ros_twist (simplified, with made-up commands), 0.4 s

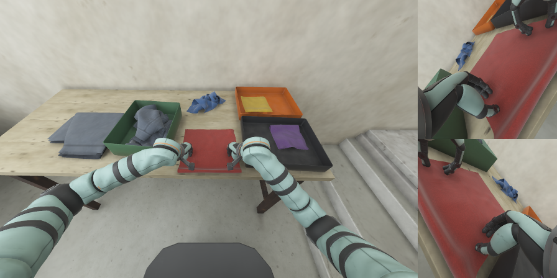R 490 -100 814, 0 0 -100, 96 27 1, 24, tips 13 21 105, 18 57 105, 3 58 106. L 488 90 814, 0 -1 -100, -97 24 -1, 25, tips 12 -20 104, 18 -58 105, 3 -58 106. Base. Head 0 40. Camera 164 0 1327, 64 0 -76, 0 -100 0

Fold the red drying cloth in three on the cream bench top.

right_twist: {linear: {x: -0.070, y: 0.000, z: 0.000}, angular: {x: 0.00, y: 0.00, z: 0.00}}
right_gripper: {position: 0.026}
right_thumb: {thumb_x: 0.002, thumb_y: 0.000, thumb_z: -0.003}
right_index: {index_x: 0.000, index_y: 0.000, index_z: 0.000}
right_middle: {middle_x: 0.000, middle_y: 0.000, middle_z: 0.000}
left_twist: {linear: {x: -0.071, y: 0.001, z: 0.001}, angular: {x: 0.00, y: 0.00, z: 0.00}}
left_gripper: {position: 0.025}
left_thumb: {thumb_x: 0.000, thumb_y: 0.000, thumb_z: 0.000}
left_index: {index_x: 0.000, index_y: 0.000, index_z: 0.000}
left_middle: {middle_x: 0.002, middle_y: -0.001, middle_z: -0.003}
cmd_vel: {linear: {x: 0.000, y: 0.000}, angular: {z: 0.000}}
head: {pan: 0.00, tilt: 0.00}
